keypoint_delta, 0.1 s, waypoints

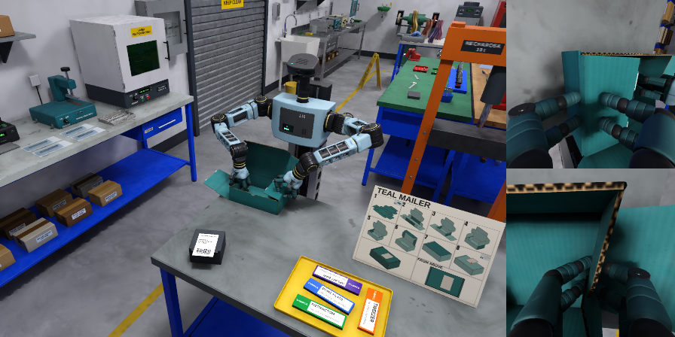R -43 933 1354, 5 100 -4, -89 6 44, 0, tips 19 -4 130, 19 10 127, -19 5 125, -19 -9 129. L 151 868 1244, -45 87 23, -78 -50 38, 24, tips 19 20 114, 19 -20 118, -19 -20 118, -19 18 115. Base. Camera 950, 1 51 86, 100 -2 0

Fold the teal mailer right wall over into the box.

R500512499500500502500500502t499513494i500486493m500487493r500516492 L498502501473485513528518485t500519505i500476499m500476501r500527504 B500500500
